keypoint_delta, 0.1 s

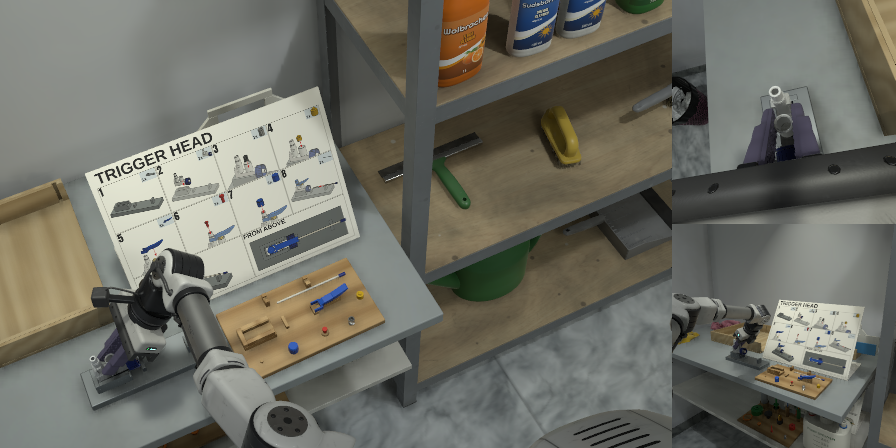R -426 1351 727, -62 73 -28, -42 0 91, 17. Base. Camera 1422, -3 80 59, 100 4 0

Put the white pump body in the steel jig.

R502507501490495505497494490
